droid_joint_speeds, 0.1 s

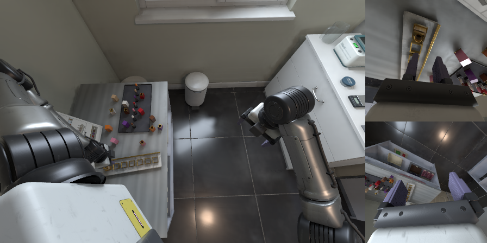R joints 62 8 -60 95 62 -115 73, 492 19 382, 0 0 -100, 0 -100 0, 94. L joints -46 78 -45 129 -3 -48 59, 3 377 89, 0 0 -100, 42 91 0, 34. Torso joints 522. Base. Camera 198 45 857, 26 30 -92, 76 -65 0

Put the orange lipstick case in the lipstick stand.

[0.00, 0.00, 0.00, 0.00, 0.00, 0.00, 0.00, 0.00, 0.43, 0.00, 0.19, 0.00, 0.83, -0.09, -0.12, 0.63, 0.000, 0.000, 0.000, 0.00]
